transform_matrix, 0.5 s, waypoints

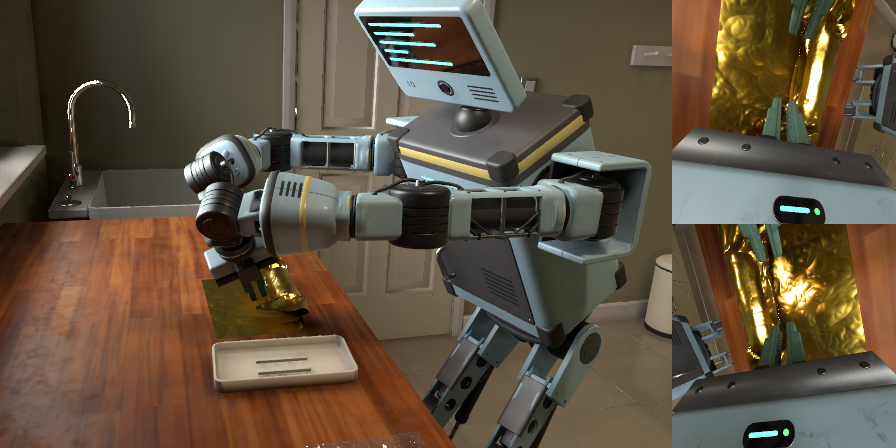R 535 -142 44, -21 50 -84, 89 -26 -37, 9. L 567 -40 44, -44 -31 -84, -89 26 36, 9. Camera 1014 936 495, -51 -81 -29, -85 52 4
right matrix: 0.406 0.890 -0.207 0.535 0.825 -0.259 0.503 -0.142 0.394 -0.375 -0.839 0.044; gripper: 0.009
left matrix: -0.104 -0.894 -0.435 0.567 -0.913 0.259 -0.314 -0.040 0.393 0.365 -0.844 0.044; gripper: 0.009

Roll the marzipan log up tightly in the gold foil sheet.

right matrix: 0.333 0.941 -0.054 0.531 0.847 -0.274 0.456 -0.141 0.415 -0.198 -0.888 0.066; gripper: 0.010
left matrix: -0.177 -0.942 -0.285 0.561 -0.891 0.276 -0.360 -0.037 0.418 0.190 -0.888 0.067; gripper: 0.010
